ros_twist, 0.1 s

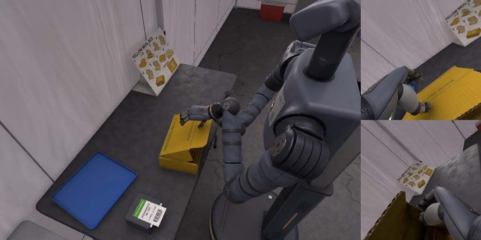R 441 -193 899, 96 26 -9, 26 -96 -2, 0, tips 13 37 125, 21 51 125, 3 52 125, -13 53 121, -27 50 109. L 427 -44 986, 28 1 -96, -96 -3 -28, 57, tips 14 -10 124, 21 -82 125, 4 -82 125, -13 -83 121, -27 -85 109. Base. Camera 219 621 1759, 25 -63 -73, -94 -34 -3

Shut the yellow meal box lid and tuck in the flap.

right_twist: {linear: {x: 0.000, y: 0.000, z: 0.000}, angular: {x: 0.00, y: 0.00, z: 0.00}}
right_gripper: {position: 0.000}
right_thumb: {thumb_x: 0.000, thumb_y: 0.000, thumb_z: 0.000}
right_index: {index_x: 0.000, index_y: 0.000, index_z: 0.000}
right_middle: {middle_x: 0.000, middle_y: 0.000, middle_z: 0.000}
right_ring: {ring_x: 0.000, ring_y: 0.000, ring_z: 0.000}
right_little: {little_x: 0.000, little_y: 0.000, little_z: 0.000}
left_twist: {linear: {x: 0.000, y: 0.000, z: 0.000}, angular: {x: 0.00, y: 0.00, z: 0.00}}
left_gripper: {position: 0.062}
left_thumb: {thumb_x: 0.000, thumb_y: 0.000, thumb_z: 0.000}
left_index: {index_x: 0.000, index_y: 0.000, index_z: 0.000}
left_middle: {middle_x: 0.000, middle_y: 0.000, middle_z: 0.000}
left_ring: {ring_x: 0.000, ring_y: 0.000, ring_z: 0.000}
left_little: {little_x: 0.000, little_y: 0.000, little_z: 0.000}
cmd_vel: {linear: {x: 0.000, y: 0.000}, angular: {z: 0.00}}
